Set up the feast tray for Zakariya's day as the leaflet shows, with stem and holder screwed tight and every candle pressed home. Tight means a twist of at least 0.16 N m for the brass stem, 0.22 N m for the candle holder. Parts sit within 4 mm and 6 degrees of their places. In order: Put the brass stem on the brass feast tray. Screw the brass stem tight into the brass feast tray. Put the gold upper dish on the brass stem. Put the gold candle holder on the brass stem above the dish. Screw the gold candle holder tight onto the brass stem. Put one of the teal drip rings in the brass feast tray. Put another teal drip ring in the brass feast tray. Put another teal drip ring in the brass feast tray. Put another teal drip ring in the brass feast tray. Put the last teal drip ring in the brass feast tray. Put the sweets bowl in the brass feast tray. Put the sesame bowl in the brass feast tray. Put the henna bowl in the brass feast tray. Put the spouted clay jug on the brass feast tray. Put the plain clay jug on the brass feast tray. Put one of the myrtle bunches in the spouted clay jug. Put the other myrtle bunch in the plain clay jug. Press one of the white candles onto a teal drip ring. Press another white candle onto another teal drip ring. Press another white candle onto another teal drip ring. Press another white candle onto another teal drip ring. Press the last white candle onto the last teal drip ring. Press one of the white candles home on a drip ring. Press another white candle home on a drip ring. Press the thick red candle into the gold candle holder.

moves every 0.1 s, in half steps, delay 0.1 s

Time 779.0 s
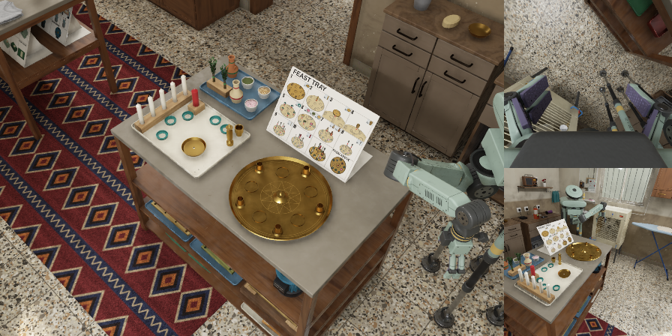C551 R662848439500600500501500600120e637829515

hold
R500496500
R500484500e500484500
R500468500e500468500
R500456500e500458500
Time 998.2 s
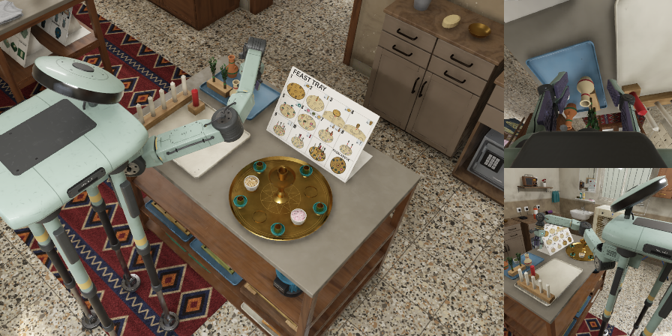C551 R507853645487597519414499449066e490810548

R501510610514536503500
R501518608508536501500
R502526604504534498500
R502540598502530496500
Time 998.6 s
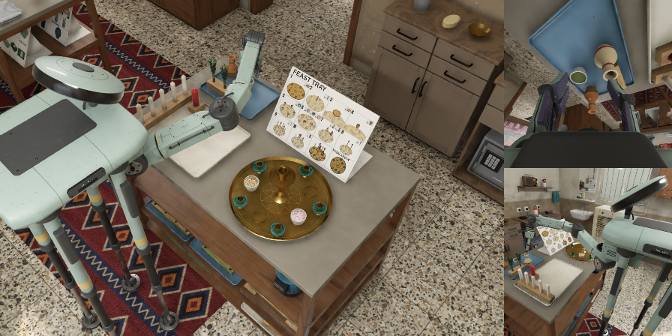C551 R507855668489594531404498472066e486813564

R502556580502520496500
R503570560502512496500
R505572535502506498500
R505560514
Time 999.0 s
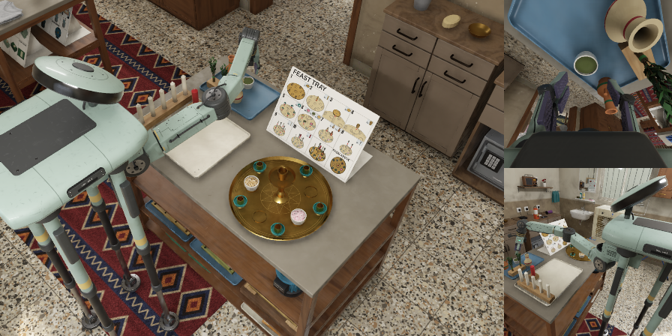C551 R506866686495594533401499488067e478819582

R504542502
R502526500
R502512498
R502506498
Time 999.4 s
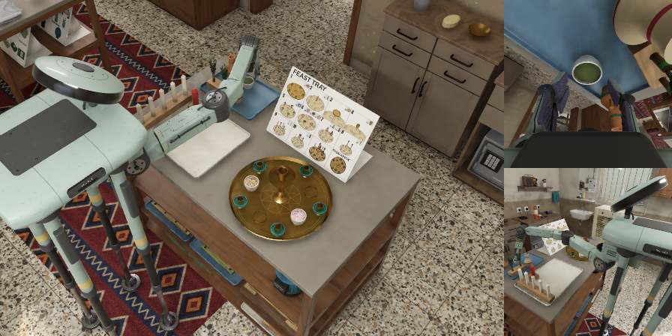C551 R507876688496594534401499489067e478824583

hold
hold
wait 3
R500502500
hold
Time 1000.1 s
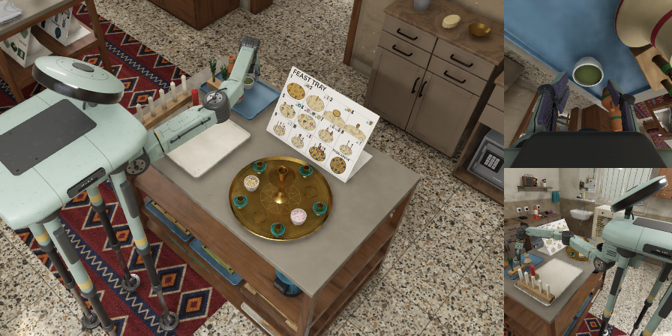C551 R507877688496594534401500489067e479824582

R500502500
hold
hold
R500516500
R498532502
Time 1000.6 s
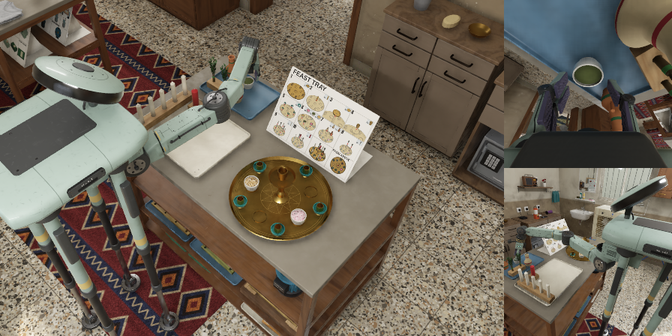C551 R507877688496594534401500489067e479824582

R498536502
R500526502
R500514500
hold
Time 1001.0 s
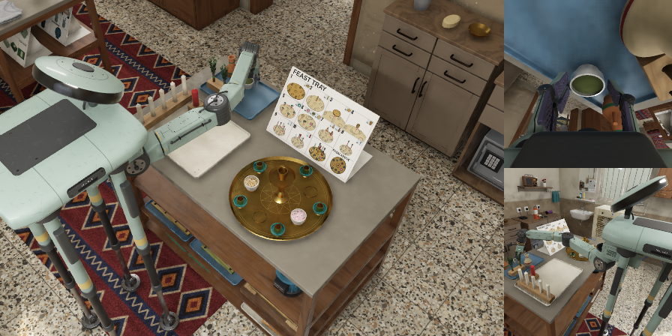C551 R507884688496594534401500489067e479827582

hold
hold
R502500500500500500480
hold
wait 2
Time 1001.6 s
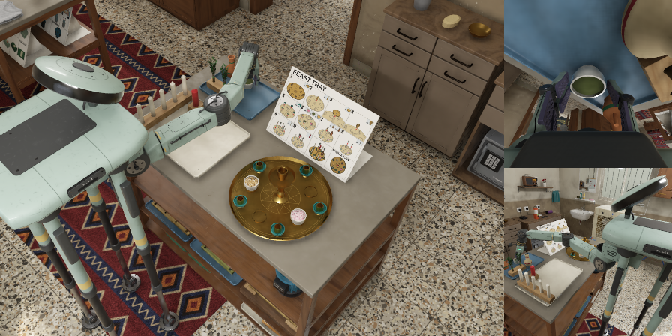C551 R507884688496594534401500489061e479828582

hold
hold
R500490500
R500470500
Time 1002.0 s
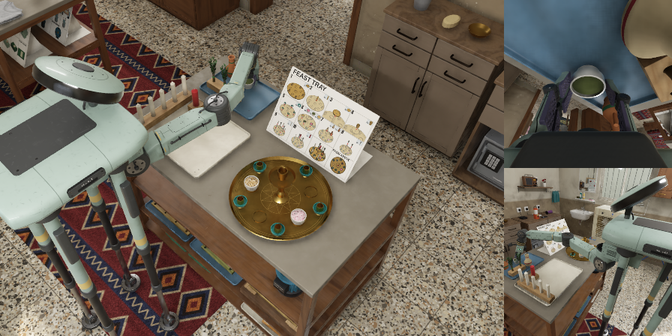C551 R507884688496594534401500489056e479828582

R500440498
R498412496
R499400482
R503400464500498500500
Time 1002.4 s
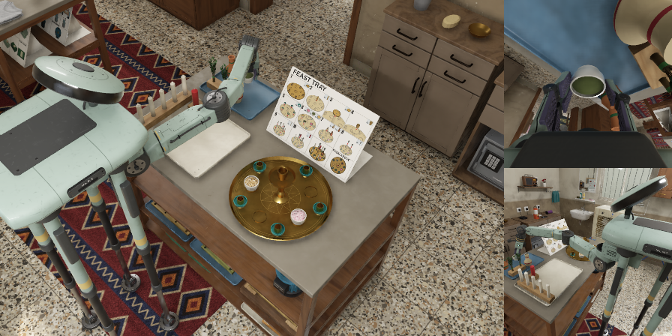C551 R507872688496594534401500489056e478822582

R506408444500496500500
R506422426500496500500
R505438410500496500500
R506450402500494502500
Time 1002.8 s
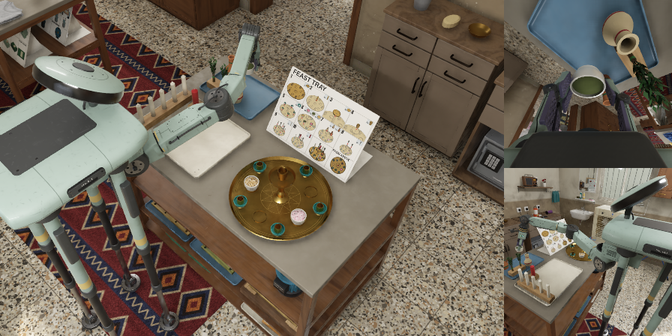C551 R508853677496594534401501487056e482811571

R508458396498494502500
R509466394498494502500
R507472392500494502500
R507476392500494502500
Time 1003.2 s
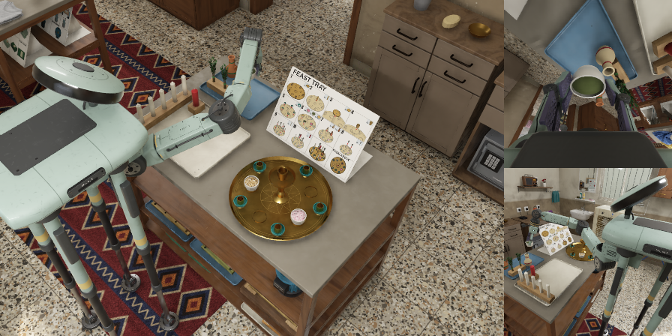C551 R509843655495594534401501483056e488806549

R509480390498494502500
R507482392498494502500
R509484392498494502500
R509486390498494502500
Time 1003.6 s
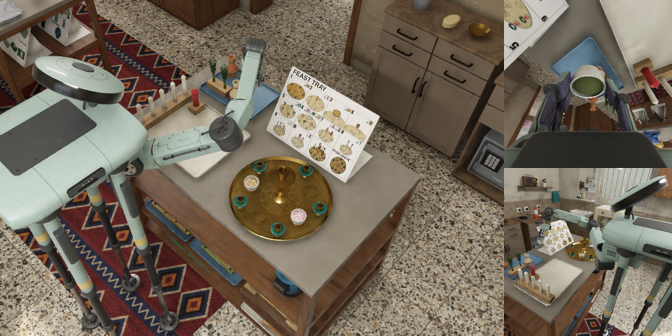C551 R510839632494594534402501479056e489804527

R509488390500494502500
R507490388500494502500
R507490388500494502500
R509492388498494502500
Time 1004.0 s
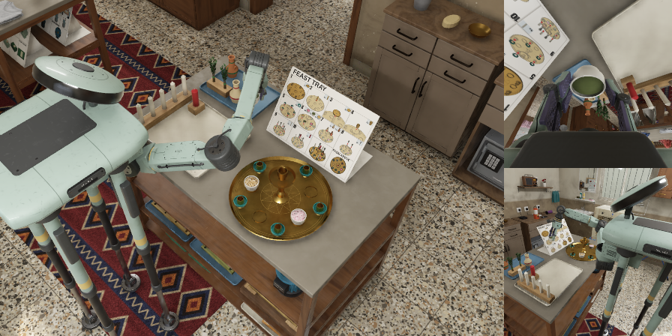C551 R512836609492594534403501475056e486805507

R509494388498494502500
R507496390500494500500
R507498386500492500500
R509498388
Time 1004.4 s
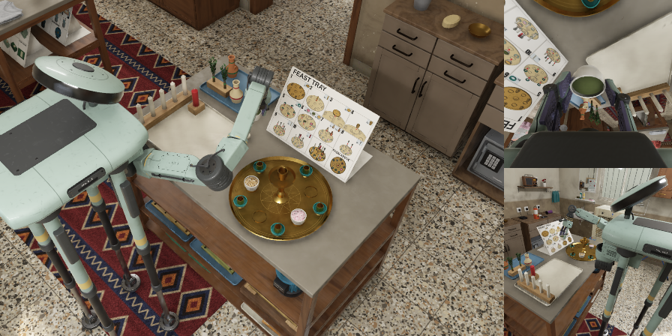C551 R513834585491594533404501471056e480809490

R509500388500494502500e459516435
R509504386500494502500
R509506386498494500500
R509510388498494500500e452508446
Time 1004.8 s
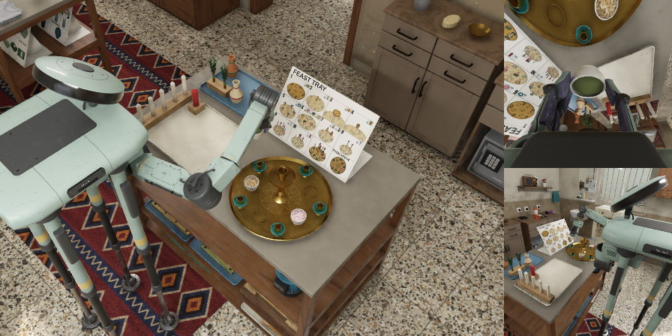C551 R515834561489594533406501467056e471813475

R507514390498494502500e444494447
R507518390500494502500e440486451
R509526392500494500500e443490457
R509534394500494500500e451504462
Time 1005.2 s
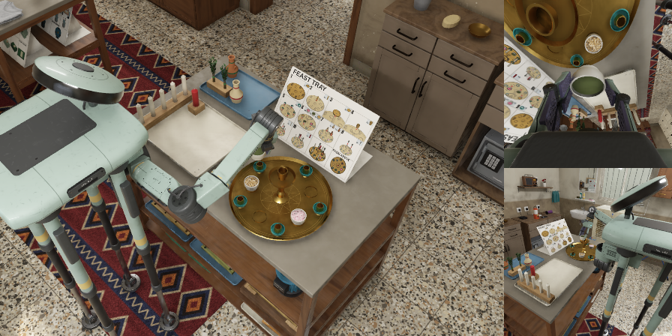C551 R516837538487594532407500463056e460813464

R506546400498494500500e453502466
R505560410498496500500e458510471
R506572424e468530473
R505586440500498500500e476546476
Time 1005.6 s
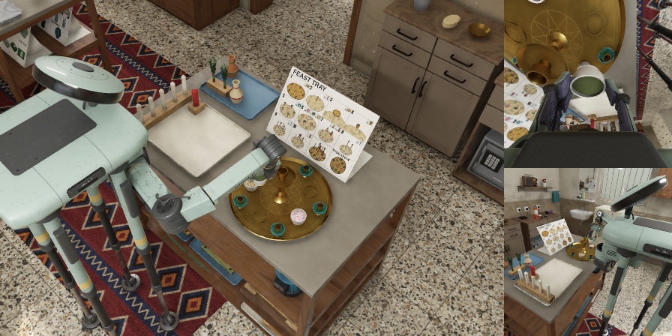C551 R518847516486594531409500459056e450814456

R503596458
R502602474
R501588490
R498576496
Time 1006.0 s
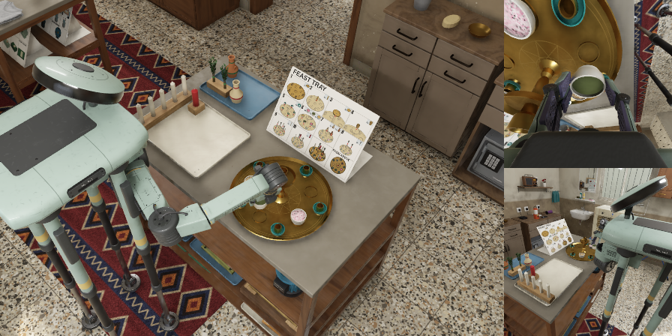C551 R519867506486594532409500458056e446825452

R500556500
R500536500
R500520500
R500508500
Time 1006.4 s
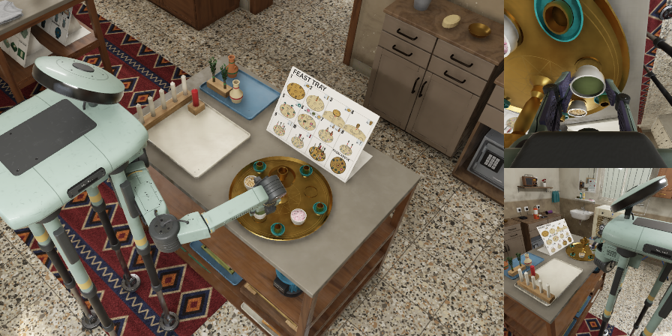C551 R519880506486594531409500458056e445832451

hold
hold
R500500500
R500502500
R500506500
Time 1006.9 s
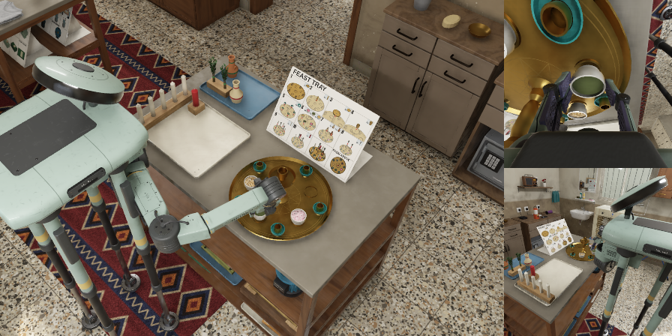C551 R519881506486594531409500458056e445832451

R500510500
R500512500
R500510500
R500510500
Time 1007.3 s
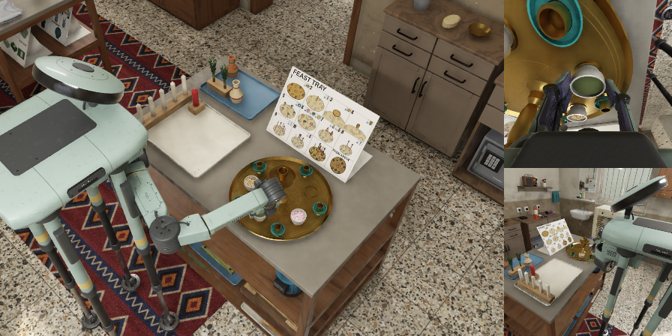C551 R519883506486594531409500458056e445833451

hold
R500500500
R500498500
hold
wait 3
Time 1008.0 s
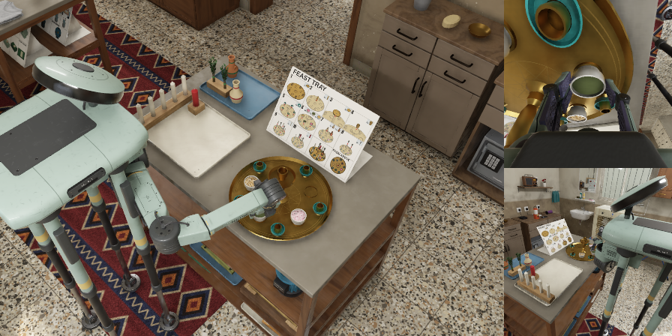C551 R518884506486594531409500458056e445834451

R500500500500500500514
R500498500500500500513
hold
hold
hold
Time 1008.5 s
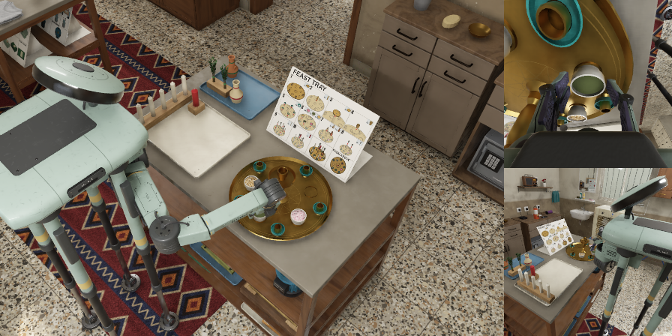C551 R519883506486594531409500458068e445834451

hold
R500498500
R500482500
R500458500
R500428502
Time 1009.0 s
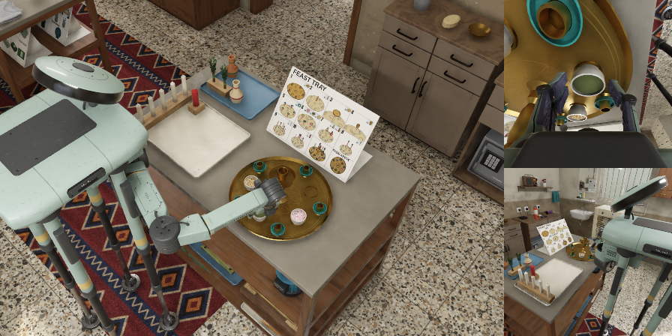C551 R519882506486594531409500459070e445833451

R498406506
R493398517500502500500
R487398531
R482406549500504500500
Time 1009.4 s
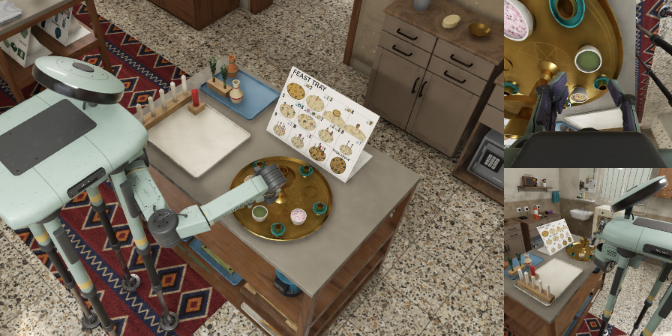C551 R518864508486594531409500459070e445824452

R477416562
R474430576500504502500
R471442586500506502500e514454521
R470454594502508500500e514456523
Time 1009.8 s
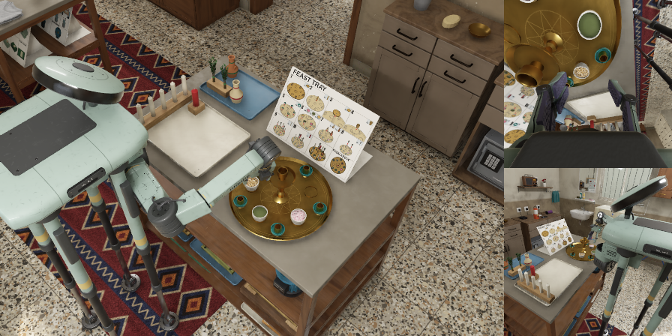C551 R513846520487594531408500462070e448814455

R470462598502508500500
R470470602502506502500
R472476600502506502500
R474480602504508500500
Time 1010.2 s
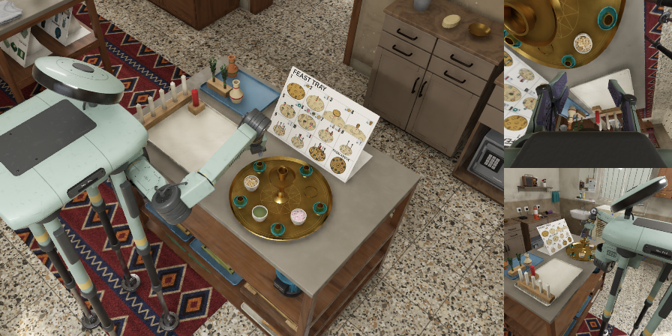C551 R507837541489594532406500467070e452805461

R474484602504508500500e545494538
R476486604504508500500e551498544
R477490607504506500500e554500551
R478492605502506500500e556504555
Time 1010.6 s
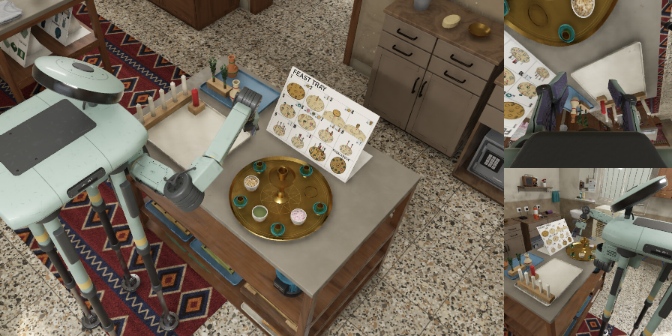C551 R501833564490594534404500472070e461801470

R477492607502508500500e561508565
R480496605504508500500e557508569
R481496607504508500500e546494572
R481498609502508500500e546496580
